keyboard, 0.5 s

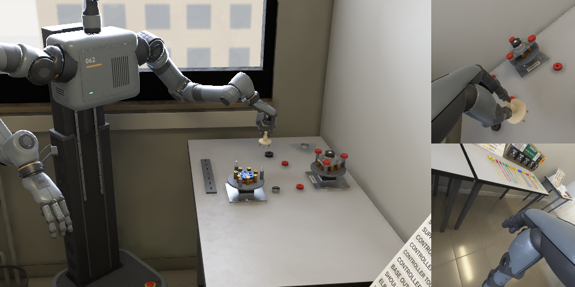R -430 725 1122, 0 100 0, 71 0 -71, 96, tips 17 -13 122, 29 106 123, 6 107 125, -18 107 121. L 208 715 1756, 0 100 1, -99 0 -12, 0, tips 16 -34 124, 24 -57 125, 6 -45 65, -13 -42 58. Base. Camera 883, 1 40 92, 100 -1 0

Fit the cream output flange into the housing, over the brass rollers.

L> a32 r18 s97 e20
